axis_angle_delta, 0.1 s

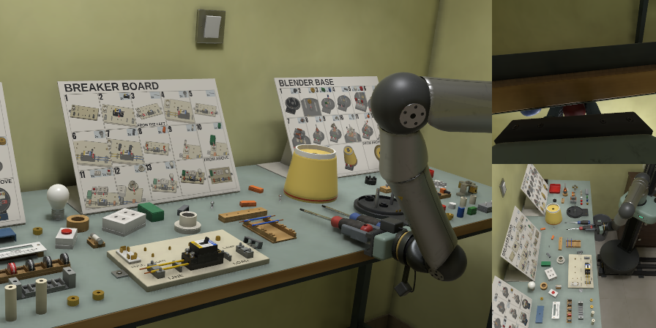R 421 -172 21, 72 -69 -5, 69 72 0, 33. Camera 601 1122 500, 5 -96 -27, -99 -7 9

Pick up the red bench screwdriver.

position: 0.3 -0.4 2.6; rotation: 0.09 -0.82 0.56 0.1; gripper: 0.0
